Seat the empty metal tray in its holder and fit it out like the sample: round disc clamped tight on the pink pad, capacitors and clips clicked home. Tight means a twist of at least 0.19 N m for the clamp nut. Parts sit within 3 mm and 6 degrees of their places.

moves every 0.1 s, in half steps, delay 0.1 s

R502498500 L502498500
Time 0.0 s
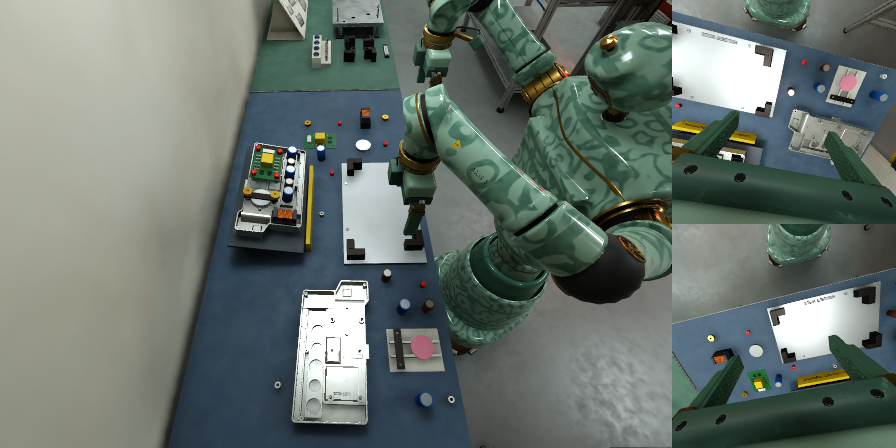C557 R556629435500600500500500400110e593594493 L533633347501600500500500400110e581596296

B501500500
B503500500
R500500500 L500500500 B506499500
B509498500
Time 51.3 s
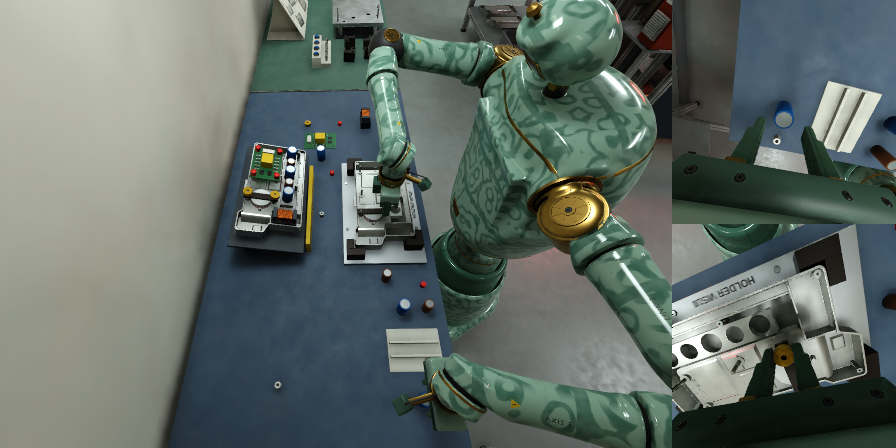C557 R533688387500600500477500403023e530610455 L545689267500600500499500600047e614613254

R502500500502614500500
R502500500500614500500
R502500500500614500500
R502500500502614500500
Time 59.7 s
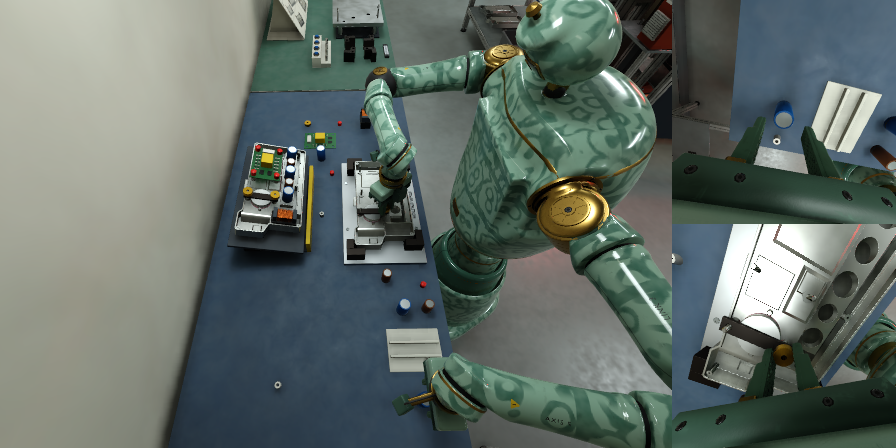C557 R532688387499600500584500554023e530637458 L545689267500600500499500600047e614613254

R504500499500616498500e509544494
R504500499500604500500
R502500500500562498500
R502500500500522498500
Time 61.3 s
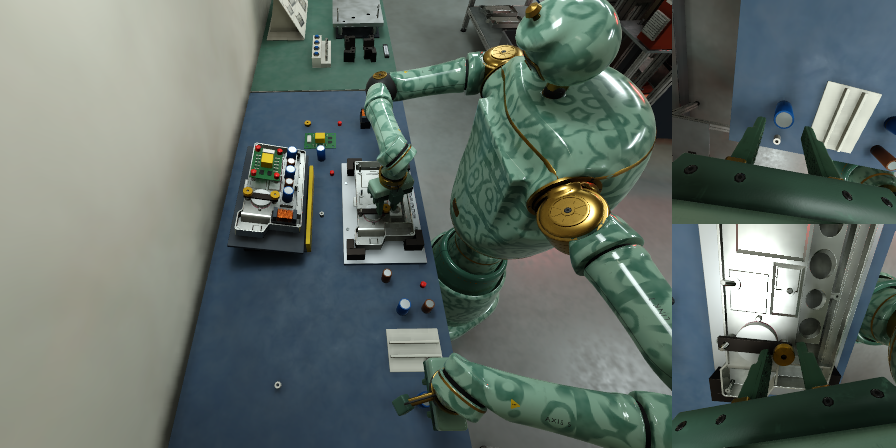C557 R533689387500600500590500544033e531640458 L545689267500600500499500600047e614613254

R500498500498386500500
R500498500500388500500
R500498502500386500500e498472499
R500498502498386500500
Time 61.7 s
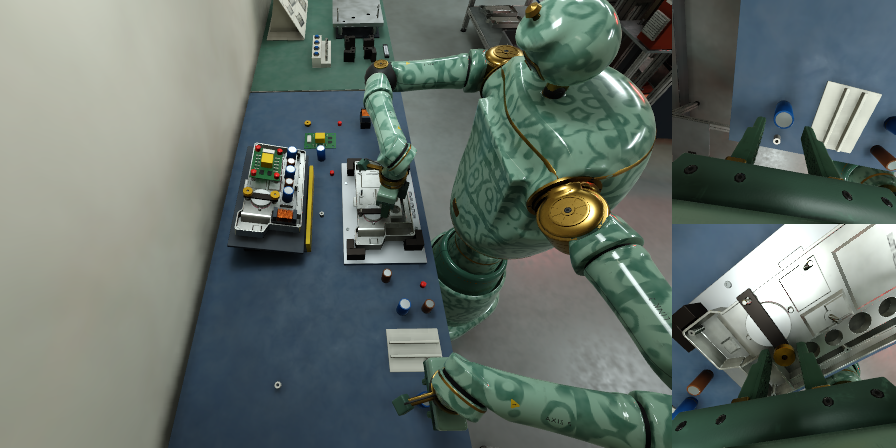C557 R533689387500600501524499597033e529632458 L545689267500600500499500600047e614613254

R500500500498386499500
R500500500498384500500
R500498500498386500500
R500498502498386500500
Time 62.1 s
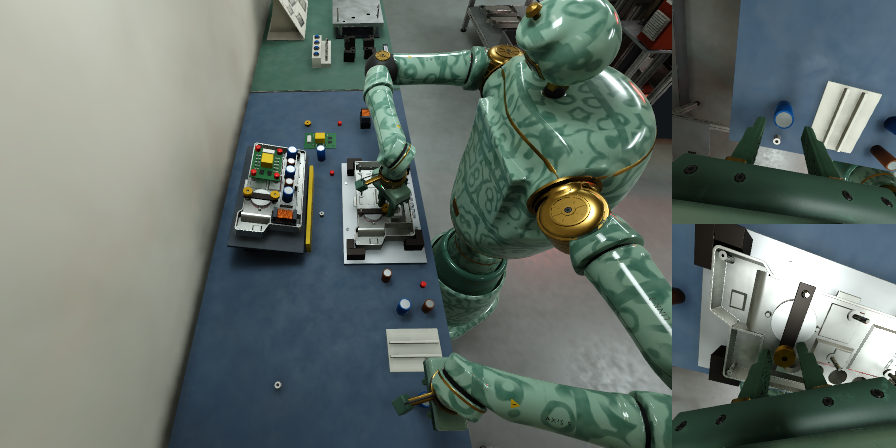C557 R533689387500600500440500580033e529626458 L545689267500600500499500600047e614613254

R500498500498386500500
R500498500500386500500
R500498500500386500500
R500500500498386500500
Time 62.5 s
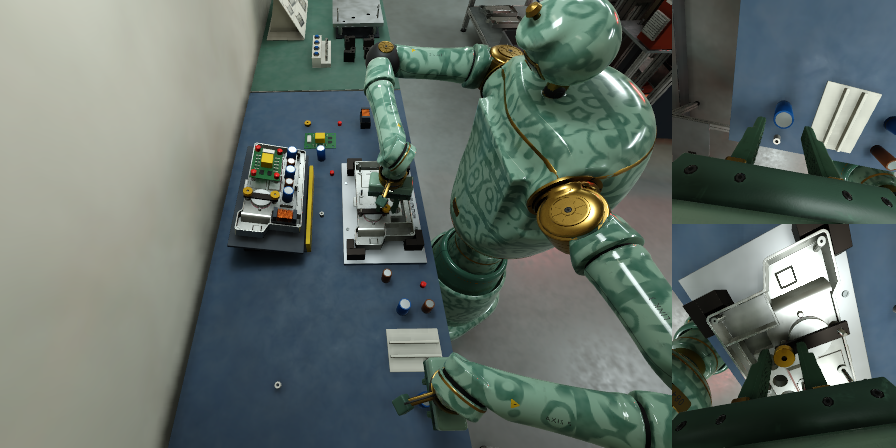C557 R533688387500600501400500506033e529619457 L545689267500600500499500600047e614613254

R500500502498386500500
R500498502498386500500
R502498500500384498500
R502500500500386500500
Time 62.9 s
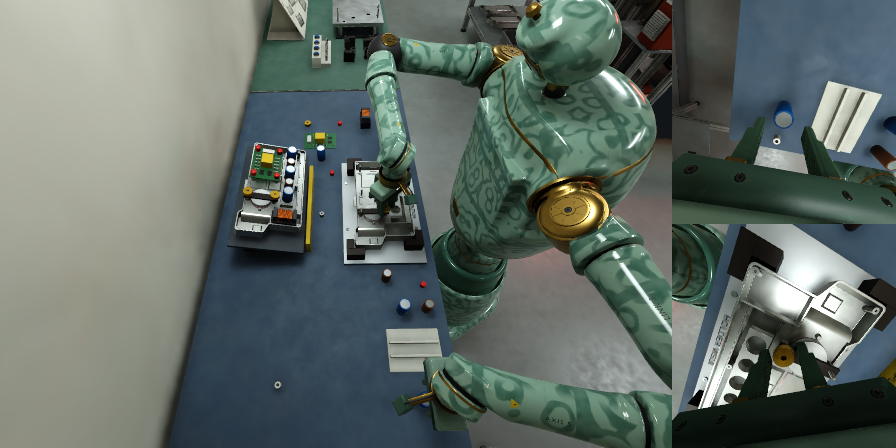C557 R533688387500600500431500427033e530613456 L545689267500600500499500600047e614613254

R500498500498386500500
R500498502498386500500
R500498502500386500500
R500500500500386500500
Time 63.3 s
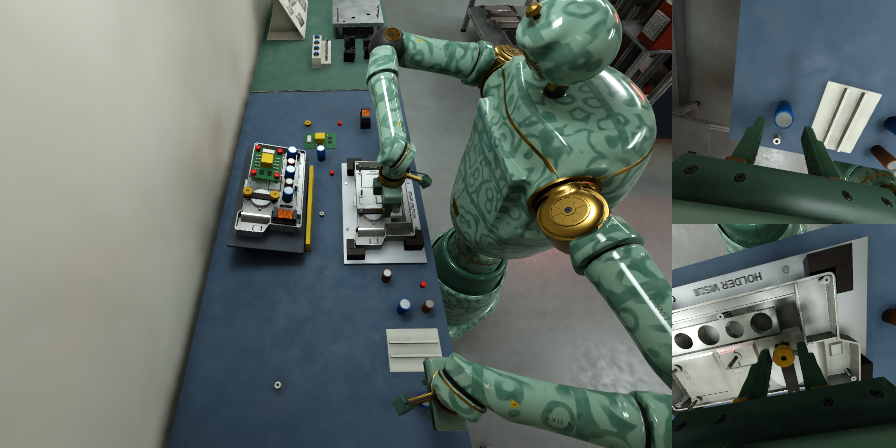C557 R533688387500600500512500401033e530609454 L545689267500600500499500600047e614613254

R500500500500396500483
R500498500500438500500
hold
hold
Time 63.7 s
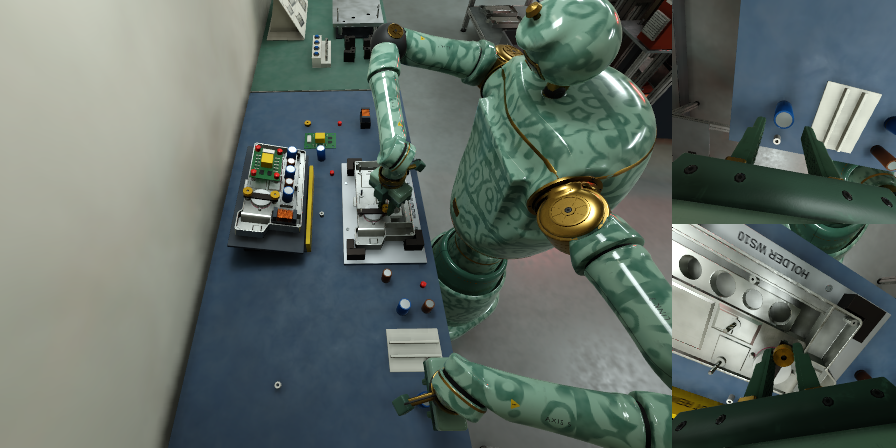C557 R533689387500600500566500425024e531606453 L545689267500600500499500600047e614613254

R500498500500512500500
R500498500500554500500
R502500501500594500490e496522507
R502500501500612500500
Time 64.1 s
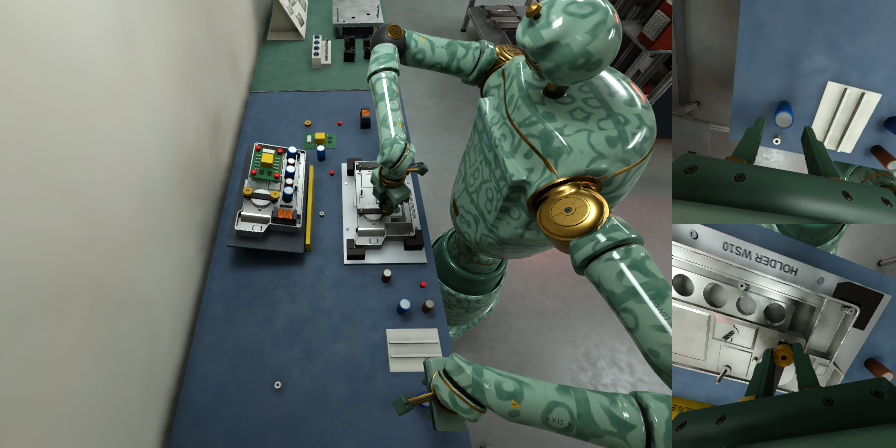C557 R533689387500600500543500410023e531606453 L545689267500600500499500600047e614613254

R502500500500614500500
R502500500502614500500
R502500500502614500500
R502500500502614500500
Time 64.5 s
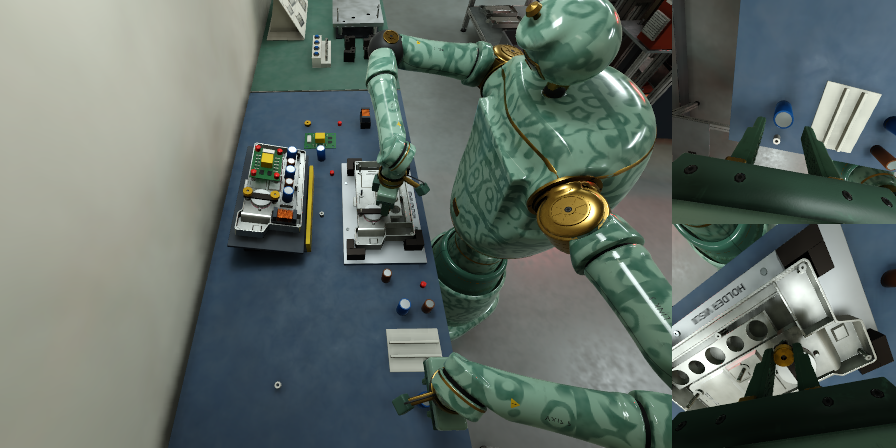C557 R533689387500600500469500405023e530611455 L545689267500600500499500600047e614613254

R502500500502614500500
R502500500502616500500
R501500498502616500500
R501500498500614498500
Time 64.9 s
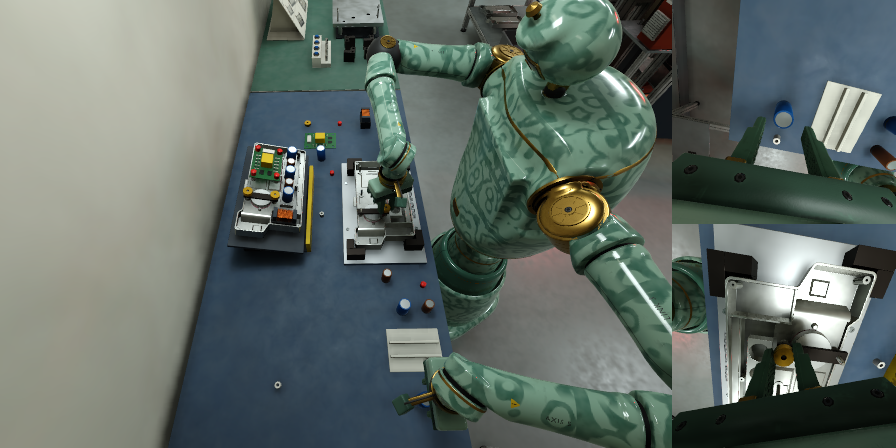C557 R533689387500600500407500463023e530615456 L545689267500600500499500600047e614613254

R501500498500614498500e498534507
R502500500502614500500
R502500500502614500500
R502500500500614498500
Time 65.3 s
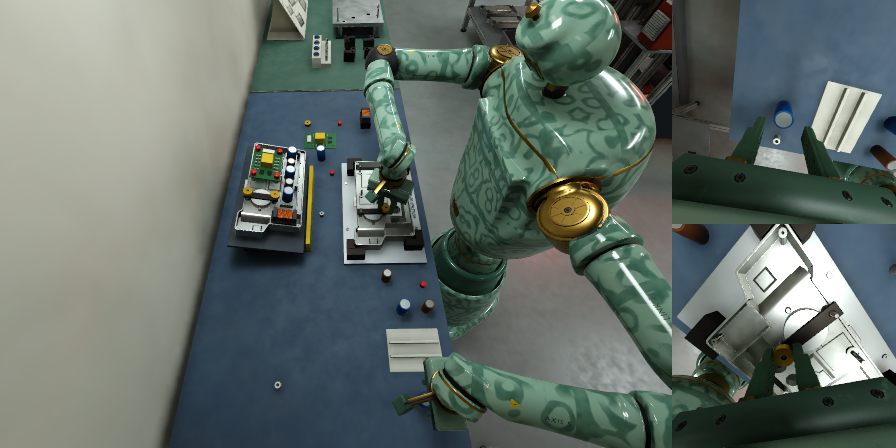C557 R533689387500600500417500556023e529621457 L545689267500600500499500600047e614613254

R502500500500614500500
R502500500502614500500
R502500500502614500500e502538501
R502500500502614500500
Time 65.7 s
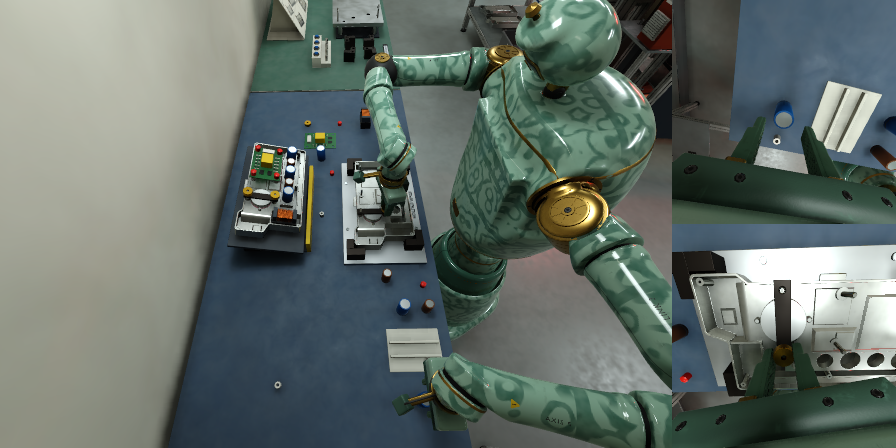C557 R533689387500600500491500600023e529627458 L545689267500600500499500600047e614613254

R502500500500614500500
R502500500500616498500
R502500500501614498500
R502500500501614498500
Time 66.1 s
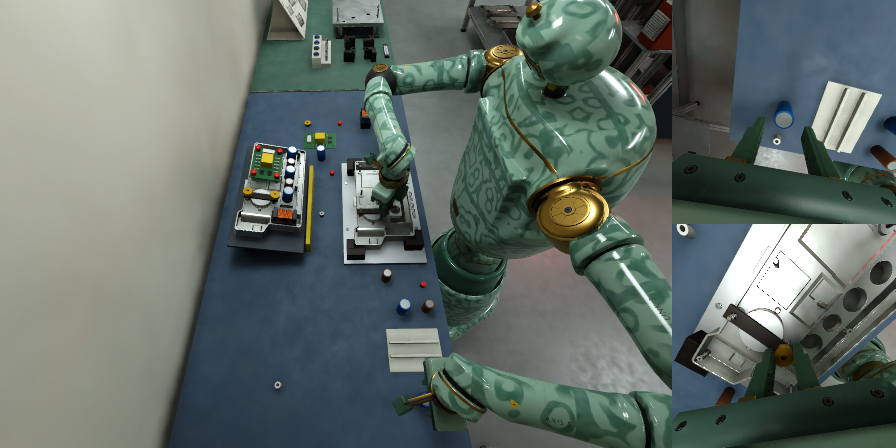C557 R532689387500600500570500571023e530635459 L545689267500600500499500600047e614613254

R502500500502614500500
R504500499502614500500
R504498499501604498500
R504498499500560498500
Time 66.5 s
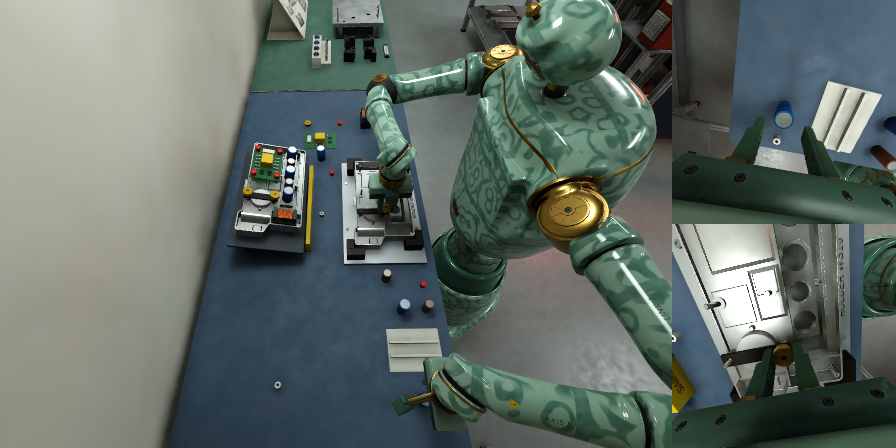C557 R532689387499600500600501492023e531643458 L545689267500600500499500600047e614613254

R504498499500518498500
R504498499500502498500
hold
R504498499500498498515
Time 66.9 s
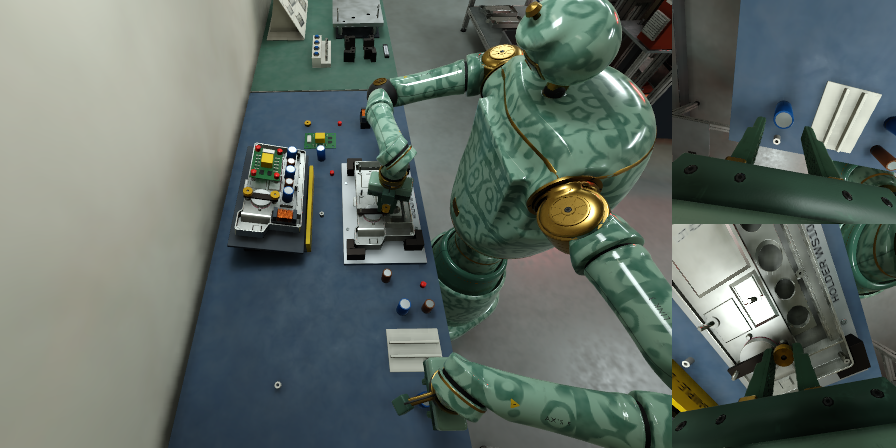C557 R532689387499600500597501475023e532645458 L545689267500600500499500600047e614613254

R504498499500498498510
hold
hold
R500494502
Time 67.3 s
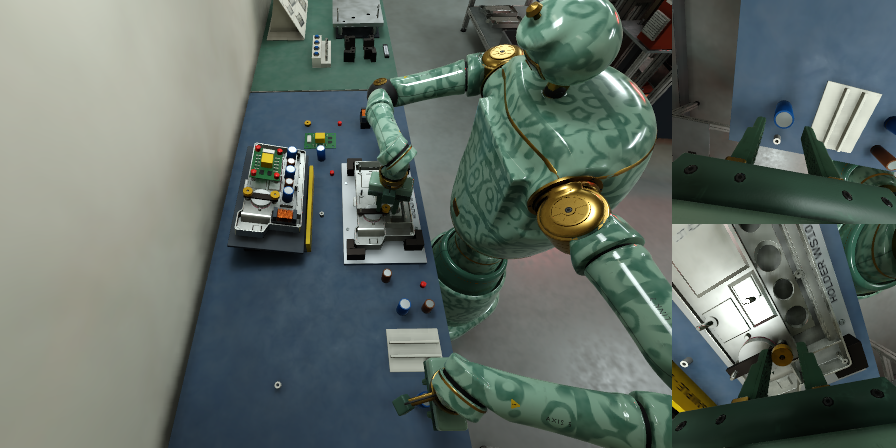C557 R533689387500600500597500475033e532645458 L545689267500600500499500600047e614613254

R497474505
R491454514500498500500
R479454542500490500500
R464464571500482500500e503472565
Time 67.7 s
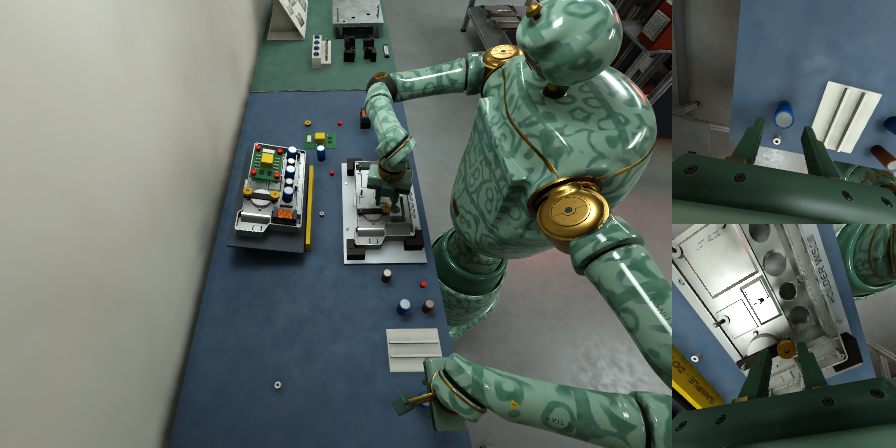C557 R531682389500600500597500477033e531642459 L545689267500600500499500600047e614613254

R453480587500476500500
R448494593500476500503
R447500595500476500500
R449500595500476500500
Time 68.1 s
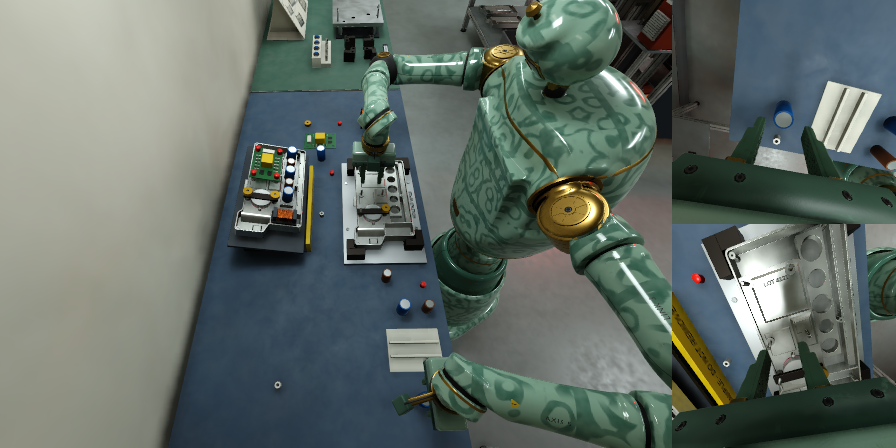C557 R521678408500600500600500494036e533636476 L545689267500600500499500600047e614613254

R449500597500476500500
R449500595500476500500
R447500595502476501500
R447500595502476501500
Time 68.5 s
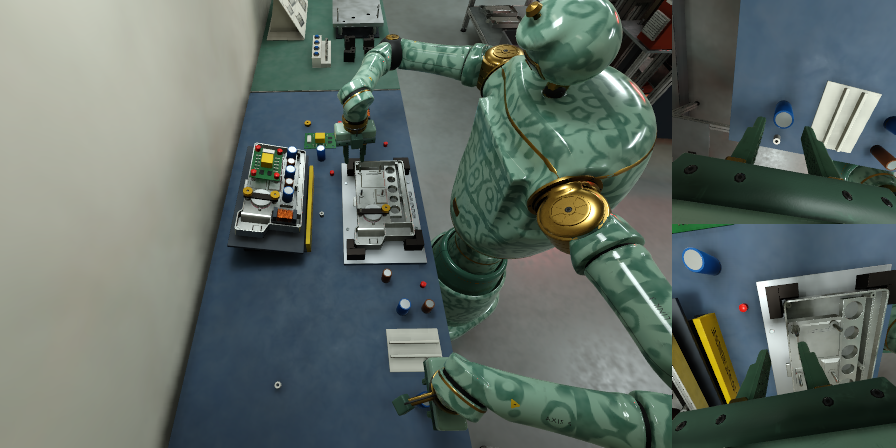C557 R509679429501600499599499513036e540632492 L545689267500600500499500600047e614613254

R449498595500476500500
R449498597500476500503
R449500597500476502500
R449500595500476502500
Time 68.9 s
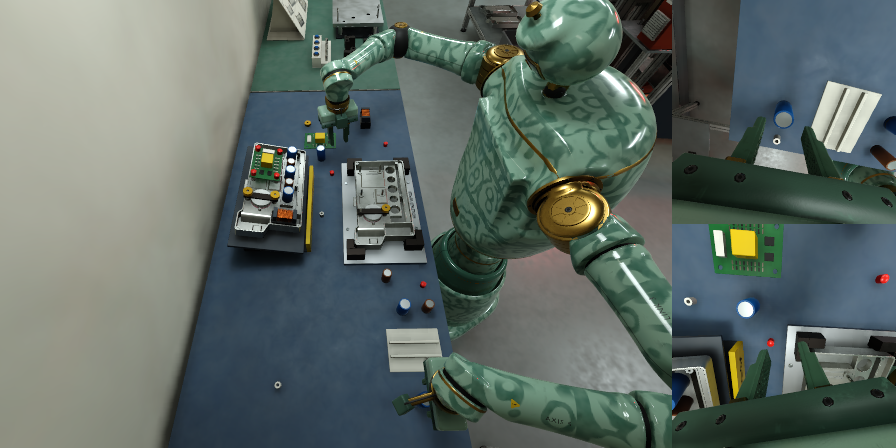C557 R499679448501600500596499529036e546628502 L545689267500600500499500600047e614613254

R447500595500476502500
R447498595502476501500
R449500595502476501500
R449500595500476502500
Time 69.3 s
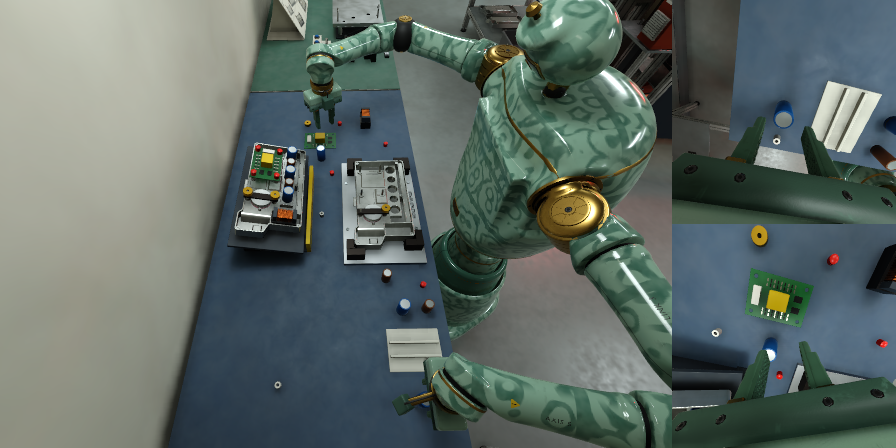C557 R487679471501600500587499549039e549626505 L545689267500600500499500600047e614613254

R447498597500476502500
R447502595502474501503
R448512591502474501500
R454528583502476501500
